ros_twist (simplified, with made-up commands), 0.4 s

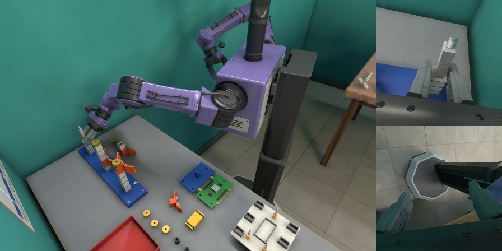R 255 -222 192, -49 -1 -87, -86 16 48, 94. L 643 415 100, 22 81 -54, 97 -26 0, 28. Base. Camera -142 796 758, 40 -65 -64, -87 -49 -6

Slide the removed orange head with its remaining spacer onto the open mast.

right_twist: {linear: {x: 0.000, y: 0.000, z: 0.000}, angular: {x: 0.00, y: 0.00, z: 0.00}}
right_gripper: {position: 0.094}
left_twist: {linear: {x: 0.000, y: -0.003, z: 0.005}, angular: {x: 0.00, y: 0.01, z: 0.00}}
left_gripper: {position: 0.046}
cmd_vel: {linear: {x: 0.000, y: 0.000}, angular: {z: 0.000}}
